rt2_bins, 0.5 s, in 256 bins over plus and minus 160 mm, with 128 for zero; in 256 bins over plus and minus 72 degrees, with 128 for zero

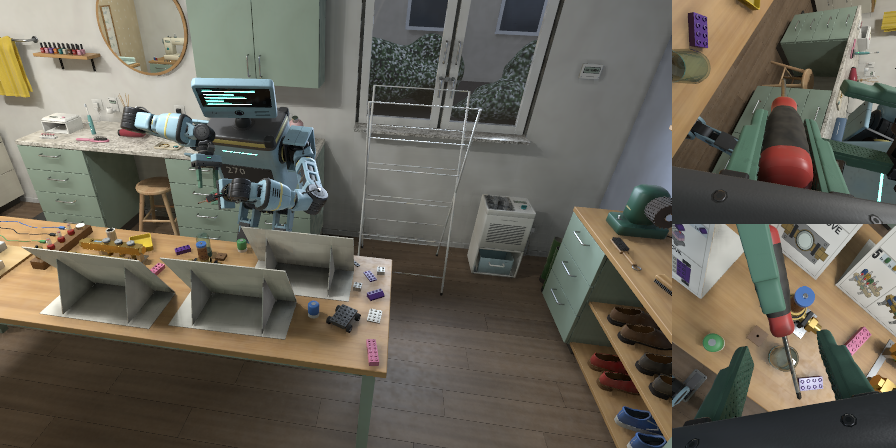R 410 -23 337, 48 21 -85, 77 -56 30, 55. L 451 21 306, -41 -78 -48, -50 -25 83, 29. Base. Camera 1727 796 1057, -84 -18 -52, -23 97 3

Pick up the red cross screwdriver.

0 117 91 132 128 128 128 89 135 127 133 143 111 110 255 128 128 128
